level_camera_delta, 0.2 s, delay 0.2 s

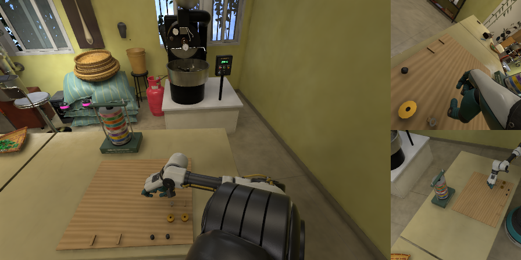R -174 687 389, -1 100 1, -100 0 -3, 15, tips 17 26 106, 17 68 108, 6 43 74, -10 40 66, -21 39 59. Base. Head -62 38. Camera 748, 0 62 78, 100 0 0

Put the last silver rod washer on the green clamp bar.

R500500501500500500501i500501500m500500499r500500500l500500500 B449477500 E501500
